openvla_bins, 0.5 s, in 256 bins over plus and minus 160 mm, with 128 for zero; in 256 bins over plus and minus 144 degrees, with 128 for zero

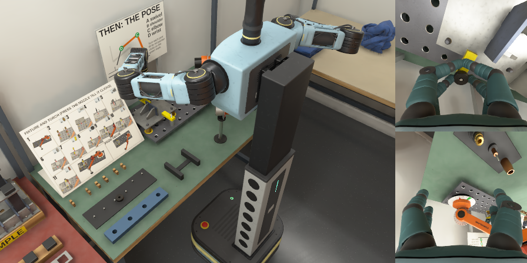R 317 -372 1715, -49 58 65, -12 70 -70, 112, tips 19 -66 131, 19 66 131, -19 66 131, -19 -66 131. L -249 -170 1634, 0 71 71, -31 67 -67, 0, tips 19 7 126, 19 -3 124, -19 -19 131, -19 19 130. Base. Camera 1987, -1 -71 -70

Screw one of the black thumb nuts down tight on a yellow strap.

128 128 128 128 128 128 255 128 128 128 128 128 128 128 128 128 128 128 128 115 133 123 129 167 167 0 128 128 128 128 128 128 128 128 128 128 128 128 128 128 128
